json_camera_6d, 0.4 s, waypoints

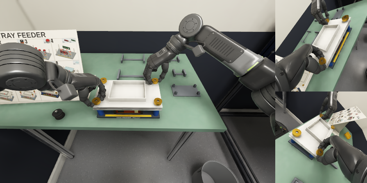R 77 -50 494, 1 69 72, -99 10 -9, 23, tips 15 28 125, 24 68 126, 7 66 126, -10 40 66, -21 39 59. L -152 33 415, 0 69 72, -56 60 -57, 24, tips 15 -27 124, 23 -67 126, 6 -67 125, -10 -40 66, -21 -39 59. Base. Head 1 35. Camera 421, 0 -69 -72
{"right": {"position": [0.077, -0.050, 0.494], "rotation": [0.135, 0.714, -0.687, -0.991, 0.102, -0.089], "gripper": 0.023, "thumb": [0.015, 0.028, 0.125], "index": [0.024, 0.068, 0.126], "middle": [0.007, 0.066, 0.126], "ring": [-0.010, 0.040, 0.066], "little": [-0.021, 0.039, 0.059]}, "left": {"position": [-0.152, 0.033, 0.415], "rotation": [0.830, 0.401, -0.387, -0.558, 0.600, -0.574], "gripper": 0.024, "thumb": [0.015, -0.027, 0.124], "index": [0.023, -0.067, 0.126], "middle": [0.006, -0.067, 0.125], "ring": [-0.010, -0.040, 0.066], "little": [-0.021, -0.039, 0.059]}, "base": [0.000, 0.000, 0.000], "head": [0.013, 0.609]}

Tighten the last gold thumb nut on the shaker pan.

{"right": {"position": [0.078, -0.050, 0.494], "rotation": [-0.022, 0.720, -0.694, -1.000, -0.010, 0.021], "gripper": 0.005, "thumb": [0.017, 0.054, 0.115], "index": [0.022, 0.051, 0.121], "middle": [0.006, 0.054, 0.120], "ring": [-0.010, 0.040, 0.062], "little": [-0.020, 0.039, 0.056]}, "left": {"position": [-0.153, 0.033, 0.415], "rotation": [0.738, 0.485, -0.469, -0.675, 0.533, -0.511], "gripper": 0.005, "thumb": [0.018, -0.060, 0.111], "index": [0.021, -0.048, 0.119], "middle": [0.006, -0.049, 0.118], "ring": [-0.010, -0.040, 0.060], "little": [-0.020, -0.040, 0.055]}, "base": [0.000, 0.000, -0.001], "head": [0.012, 0.609]}
